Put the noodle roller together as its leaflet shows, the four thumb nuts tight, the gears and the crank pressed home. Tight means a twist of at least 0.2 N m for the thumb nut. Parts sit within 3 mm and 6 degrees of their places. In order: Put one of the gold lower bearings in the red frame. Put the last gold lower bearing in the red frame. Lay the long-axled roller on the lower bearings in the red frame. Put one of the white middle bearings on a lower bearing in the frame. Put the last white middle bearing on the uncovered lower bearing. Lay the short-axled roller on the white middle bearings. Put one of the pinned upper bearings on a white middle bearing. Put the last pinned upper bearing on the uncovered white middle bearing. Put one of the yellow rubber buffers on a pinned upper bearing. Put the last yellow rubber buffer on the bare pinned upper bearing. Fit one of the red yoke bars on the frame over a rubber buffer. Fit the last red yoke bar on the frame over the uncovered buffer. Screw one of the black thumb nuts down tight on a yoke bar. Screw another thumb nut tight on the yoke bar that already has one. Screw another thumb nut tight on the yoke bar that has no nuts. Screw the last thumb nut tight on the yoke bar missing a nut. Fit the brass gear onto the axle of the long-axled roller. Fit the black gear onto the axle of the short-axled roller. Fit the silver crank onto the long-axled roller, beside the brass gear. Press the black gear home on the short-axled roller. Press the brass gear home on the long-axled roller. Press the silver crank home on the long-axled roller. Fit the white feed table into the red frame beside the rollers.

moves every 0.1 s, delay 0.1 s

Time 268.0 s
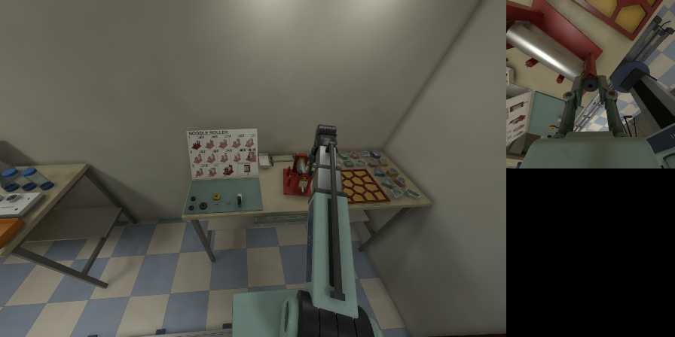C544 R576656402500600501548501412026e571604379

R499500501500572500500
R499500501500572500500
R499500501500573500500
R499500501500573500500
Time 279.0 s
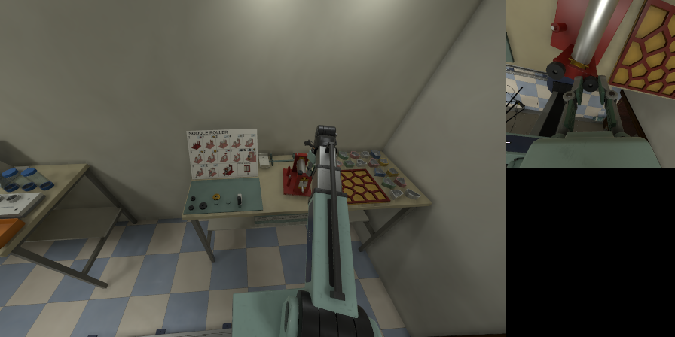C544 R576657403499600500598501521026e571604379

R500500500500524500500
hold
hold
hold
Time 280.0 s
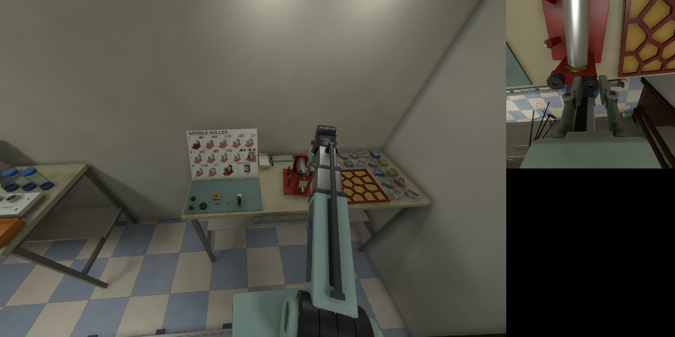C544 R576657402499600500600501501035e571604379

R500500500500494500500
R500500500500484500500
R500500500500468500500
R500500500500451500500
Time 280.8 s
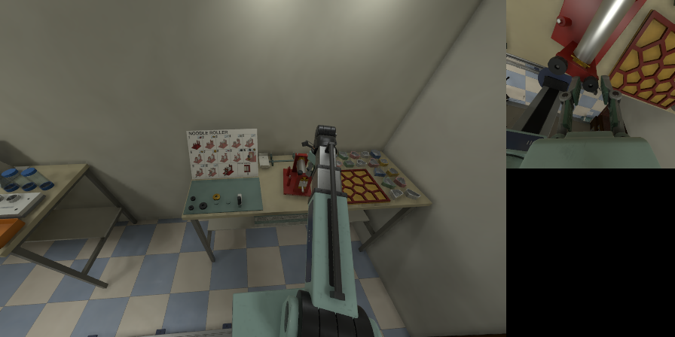C544 R576657403499600499575501566035e570604379

R500500500500427500500
R500499500500427500500
R500499500500427500500
R500500500500428500500
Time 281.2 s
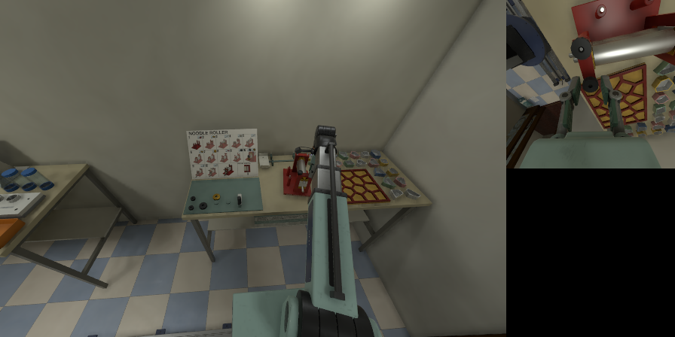C544 R576657403500600499517501599035e570604379

R500500500500428500500
R500500500500428500500
R500500500500428500500
R500500500500428500500
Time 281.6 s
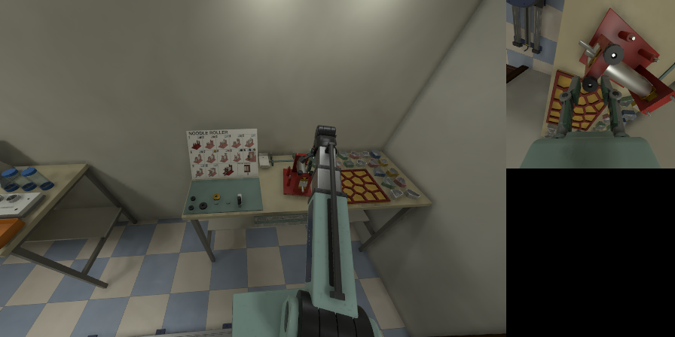C544 R576657403501600499443501582035e570604378

R500500500500427500500
R500500500500427500500
R500500500500427500500
R500500500500428500500
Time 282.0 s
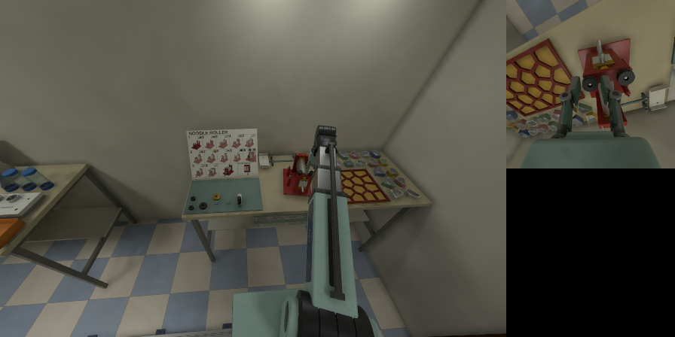C544 R576657403501600500400501508035e571604378

R500500500500428500500
R500500500500428499500
R500500500500428499500
R500500500500427499500
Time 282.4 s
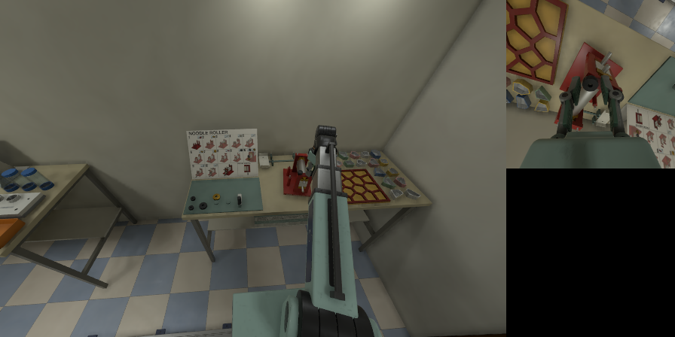C544 R576657402501600501417501444035e571604378

R500500500500427500500
R500500500500427500500
R500500500500428500500
R500500500500428500500
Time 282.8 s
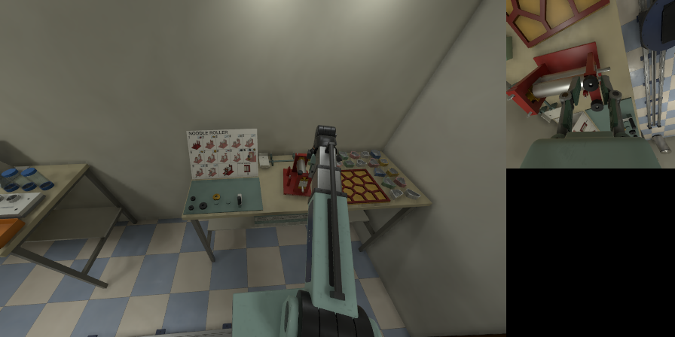C544 R576657402500600501480501402035e570604378

R500500500500428500500
R500500500500428500500
R500500500500433500500
R501500500500444500500
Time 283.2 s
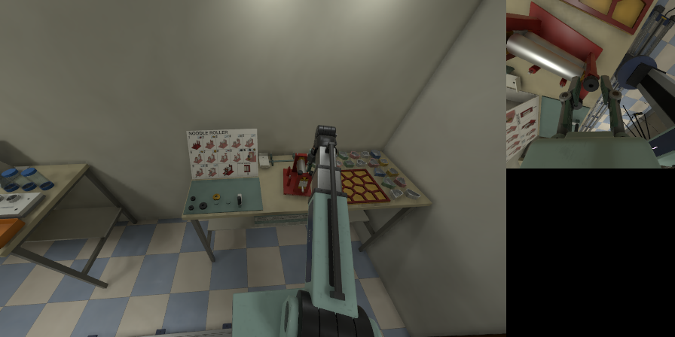C544 R576657402499600501562501422035e571604379

R501500500500459500500
hold
R500500500500489500500
hold
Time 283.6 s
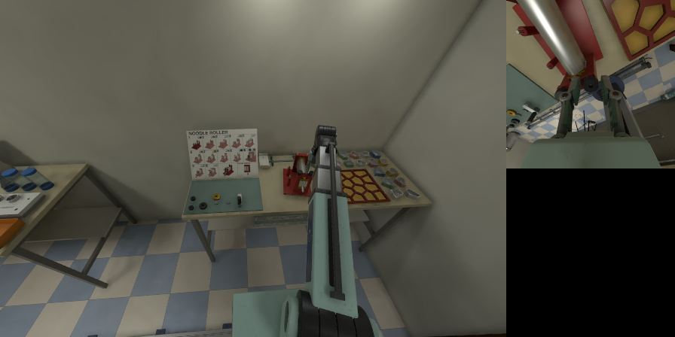C544 R576657402499600501589501454035e571604379

R500500500500499500479
hold
hold
hold
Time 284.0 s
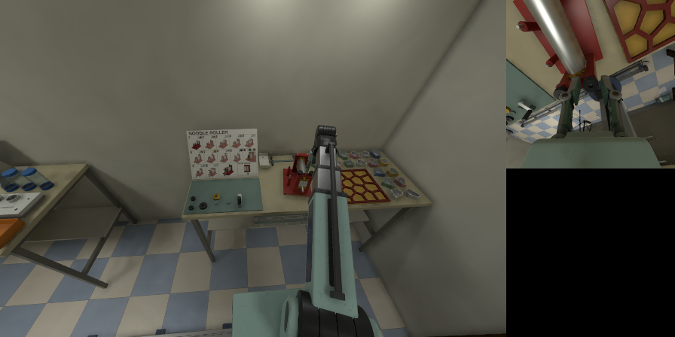C544 R576657402499600501590501457034e571604379

hold
hold
R500500500500506500500
R499500500500516500500
R499500500500532500500
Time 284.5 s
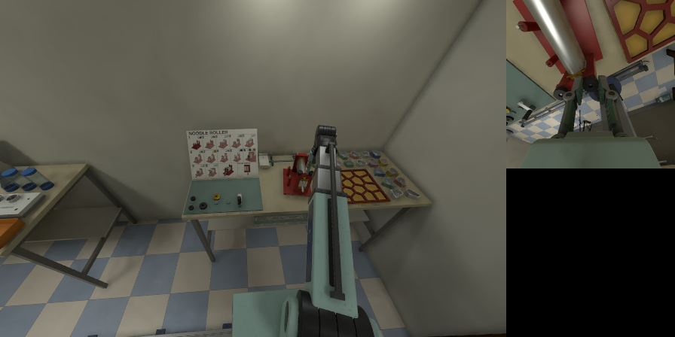C544 R577657402499600501590501456025e571604379

R499500500500549500500
R500500500500561500500
R500500500500568500500
R499500500500571500500
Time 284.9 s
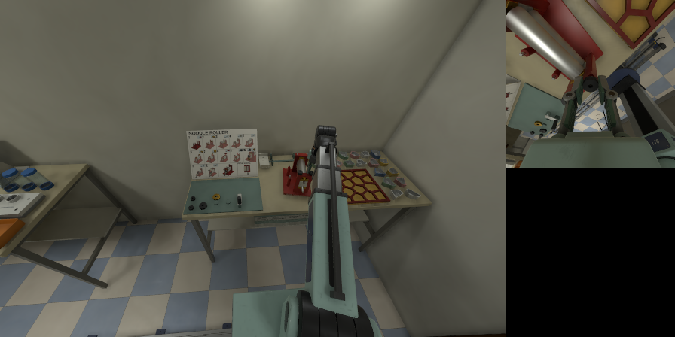C544 R576657402499600501564501423025e571604379

R499500500500572500500
R499500501500573500500
R499500501500573500500
R499500501500573500500
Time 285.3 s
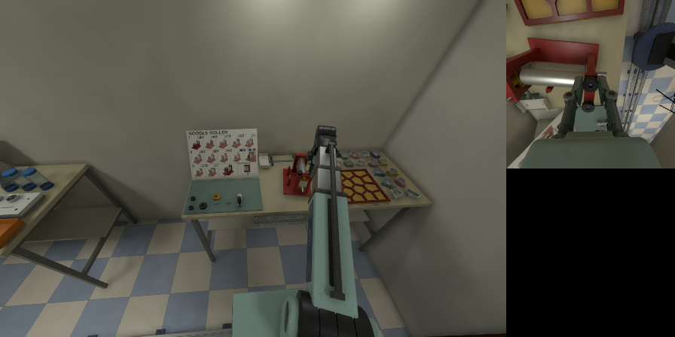C544 R576657402500600501492501400025e571604378

R499500501500572500500
R499500501500572500500
R499501501500572500500
R499501502500572500500
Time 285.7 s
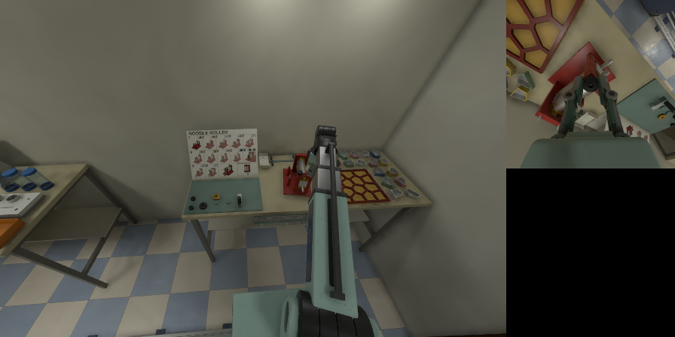C544 R576657402501600500419501442025e570604379

R499501502500573500500
R499501502501573500500
R499501502501573500500
R499501502501572500500
